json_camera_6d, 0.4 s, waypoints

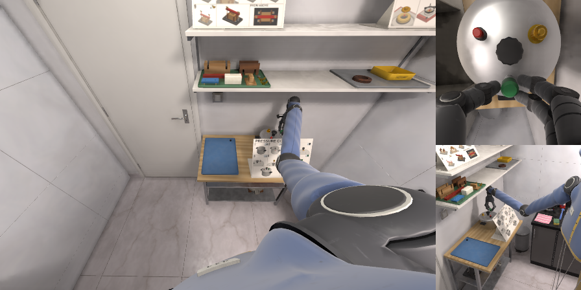R 528 -112 1190, 1 71 71, 14 -70 70, 25, tips 0 -25 176, 15 23 177, -15 22 177. Base. Head -26 44. Camera 951, 0 -71 -70
{"arm": {"position": [0.528, -0.112, 1.190], "rotation": [-0.991, -0.091, 0.103, 0.137, -0.700, 0.701], "gripper": 0.025, "thumb": [0.000, -0.025, 0.176], "index": [0.015, 0.023, 0.177], "middle": [-0.015, 0.022, 0.177]}, "base": [0.000, 0.000, 0.000], "head": [-0.452, 0.769]}

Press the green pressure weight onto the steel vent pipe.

{"arm": {"position": [0.543, -0.136, 1.159], "rotation": [-0.990, -0.116, 0.078, 0.137, -0.702, 0.698], "gripper": 0.025, "thumb": [0.000, -0.024, 0.175], "index": [0.015, 0.024, 0.177], "middle": [-0.015, 0.023, 0.177]}, "base": [0.000, 0.000, 0.000], "head": [-0.450, 0.769]}
